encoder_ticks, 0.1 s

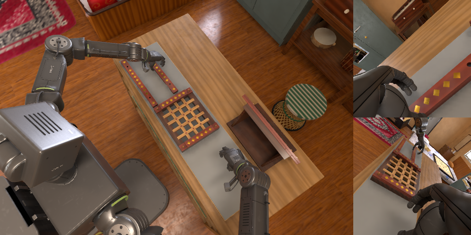R joints 103 74 -115 110 115 -48 -44, 458 -266 165, -1 0 -100, 40 92 0, 39, tips 12 13 105, 20 65 105, 5 66 105, -8 34 55, -18 33 50. L joints 75 59 -98 89 57 -37 41, 589 312 53, 0 0 -100, -99 13 -1, 39, tips 12 -13 105, 20 -65 105, 5 -65 105, -8 -34 55, -17 -33 50. Torso joints 732. Base. Camera 215 -252 1041, 24 27 -93, 74 -68 -1
3225,2894,742,3298,3354,1505,1552,39,12,13,105,20,65,105,5,66,105,-8,34,55,-18,33,50,2898,2714,932,3058,2693,1630,2516,39,12,-13,105,20,-65,105,5,-65,105,-8,-34,55,-17,-33,50,732,0,0,2048

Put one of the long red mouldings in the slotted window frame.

3225,2895,742,3299,3354,1505,1551,39,12,13,105,20,65,105,5,66,105,-8,34,56,-18,33,50,2895,2713,933,3058,2682,1629,2526,40,12,-13,105,20,-66,106,5,-66,105,-9,-34,55,-18,-33,49,732,0,0,2048
